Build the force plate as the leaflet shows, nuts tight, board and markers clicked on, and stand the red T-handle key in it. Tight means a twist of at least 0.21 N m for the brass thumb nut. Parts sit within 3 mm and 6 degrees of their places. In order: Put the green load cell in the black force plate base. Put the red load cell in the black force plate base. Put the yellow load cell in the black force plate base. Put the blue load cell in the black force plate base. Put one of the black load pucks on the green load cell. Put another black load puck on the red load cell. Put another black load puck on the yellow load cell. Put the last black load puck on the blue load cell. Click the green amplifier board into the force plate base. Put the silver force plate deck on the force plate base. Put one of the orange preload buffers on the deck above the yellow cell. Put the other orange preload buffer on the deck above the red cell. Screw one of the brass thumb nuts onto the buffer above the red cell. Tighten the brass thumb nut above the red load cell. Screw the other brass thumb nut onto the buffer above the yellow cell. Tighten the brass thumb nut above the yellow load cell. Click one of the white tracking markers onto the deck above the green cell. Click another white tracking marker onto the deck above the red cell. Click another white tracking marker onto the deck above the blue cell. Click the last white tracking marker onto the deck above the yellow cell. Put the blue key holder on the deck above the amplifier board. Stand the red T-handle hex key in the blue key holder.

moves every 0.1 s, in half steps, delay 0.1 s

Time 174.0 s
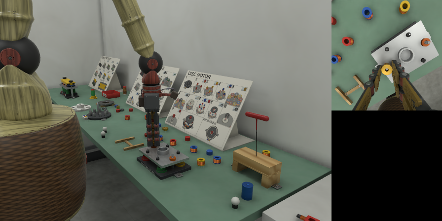C516 R487597478500600500501500400027e439435467

R496496501502586500500
R496496501502600500500
R496496501502606500500
R496496501502608501500
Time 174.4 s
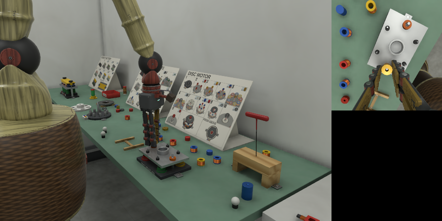C516 R487598478500600499442500419027e439434467

R496496501502610501500
R496496501502610500500
R496496501502608500500
R496496501502608500500
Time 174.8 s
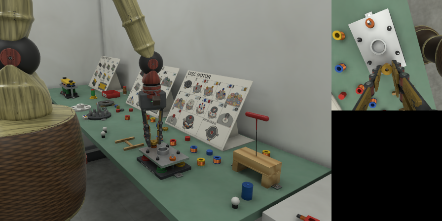C516 R487598477500600499401500483027e439435467

R496496501502610500500
R496496501502610500500
R496496501502608500500
R497496503502608500500
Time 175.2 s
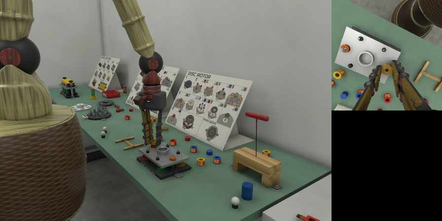C516 R487598477500600500418500557027e439435467

R497496503502610500500
R497494503502610500500
R497494503502610500500
R497494503502608500500
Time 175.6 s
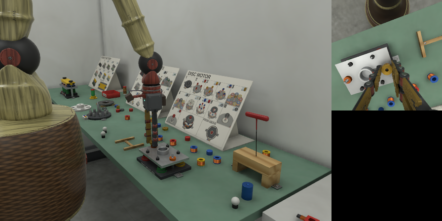C516 R487598477500600500481500598027e439435467

R499494502502608500500
R499494502502608500500
R498494500502610500500
R498494500502610500500
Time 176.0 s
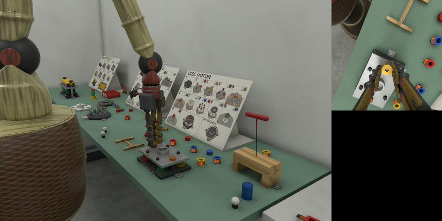C516 R487598477500600500555500583027e439435467

R498494500502608500500
R498494500502608500500
R498494500502608500500
R498494500502608500500
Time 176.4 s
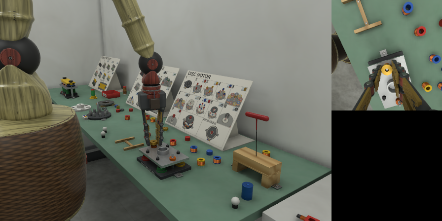C516 R487598478500600500598500520027e439435467

R498494500502608500500
R498494500502608500500
R498494499502608500500
R498494499502604500500
